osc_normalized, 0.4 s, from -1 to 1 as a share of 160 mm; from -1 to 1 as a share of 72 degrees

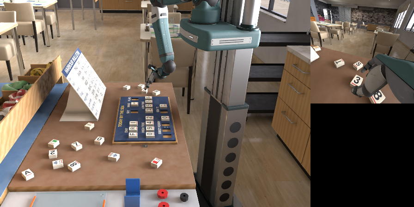R 224 -372 850, 53 -17 -83, -30 -95 0, 31, tips 15 15 124, 15 78 125, 6 43 74. Base. Camera 635 1239 1540, -25 -86 -44, -96 27 2

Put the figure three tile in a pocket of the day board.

[0.035, -0.059, -0.157, 0.000, 0.000, 0.000, 0.36, 0.000, 0.000, 0.000, 0.000, 0.000, 0.000, 0.000, 0.000, 0.000, 0.000, 0.000, 0.000]
